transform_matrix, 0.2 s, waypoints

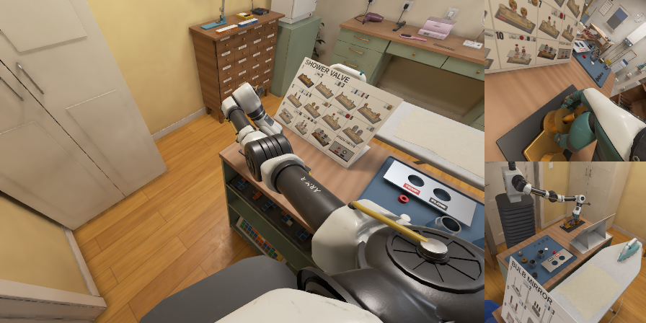R 537 -382 66, 0 0 -100, -75 -66 0, 46, tips 13 16 124, 24 77 125, 6 76 125, -10 43 56, -22 42 51. Base. Head -25 50. Camera 66 -36 643, 57 -27 -77, -42 -91 0
matrix: 0.662 -0.750 -0.004 0.537 -0.750 -0.662 0.004 -0.382 -0.006 0.000 -1.000 0.066; gripper: 0.046; thumb: 0.013 0.016 0.124; index: 0.024 0.077 0.125; middle: 0.006 0.076 0.125; ring: -0.010 0.043 0.056; little: -0.022 0.042 0.051
base: 0.000 0.000 0.000
head: -0.437 0.873

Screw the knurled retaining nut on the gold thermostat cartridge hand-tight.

matrix: 0.701 -0.713 -0.001 0.539 -0.713 -0.701 0.003 -0.383 -0.003 -0.001 -1.000 0.066; gripper: 0.055; thumb: 0.014 0.008 0.124; index: 0.024 0.083 0.125; middle: 0.006 0.083 0.125; ring: -0.010 0.042 0.057
head: -0.435 0.873
